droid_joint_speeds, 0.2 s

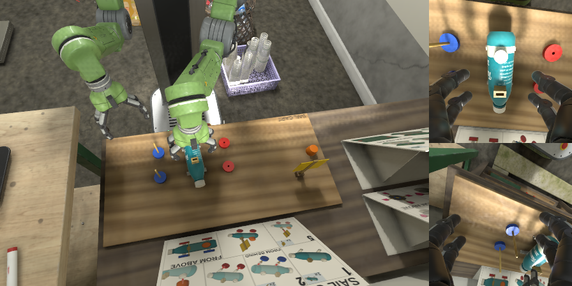R joints 6 -31 51 105 131 146 4, 415 -197 121, 23 12 -96, -44 90 1, 110, tips 18 -64 147, 18 63 147, -18 62 147, -18 -62 147. L joints -24 14 43 57 61 -150 -1, 537 -1 122, 0 0 -100, -8 100 0, 87, tips 19 52 147, 18 -52 147, -18 -51 147, -18 51 147. Torso joints 664. Base. Camera 798 -10 740, -39 12 -91, 18 98 5

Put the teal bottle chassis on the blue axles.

[-0.06, 0.00, 0.17, -0.17, -0.09, 0.11, -0.35, 0.13, 0.000, 0.006, 0.000, 0.000, 0.000, 0.000, 0.000, 0.000, 0.000, 0.000, 0.000, 0.000, 0.01, 0.01, -0.07, 0.03, -0.06, 0.08, -0.08, 0.30, 0.000, 0.000, 0.000, 0.000, 0.000, 0.000, 0.000, 0.000, 0.000, 0.000, 0.000, 0.000, 0.000, 0.000, 0.000, 0.00]
